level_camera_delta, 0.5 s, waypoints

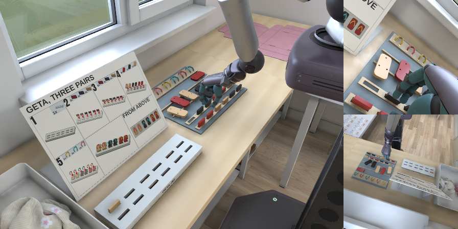R 138 614 865, -4 100 3, -79 -5 61, 19, tips 15 30 125, 24 64 126, 7 64 126, -10 40 66, -22 39 59. Base. Camera 703, 0 61 79, 100 0 0

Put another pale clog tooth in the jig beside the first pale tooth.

R545529560500499500500t500500500i500501500m500500500r500499499l500500499 B500500500
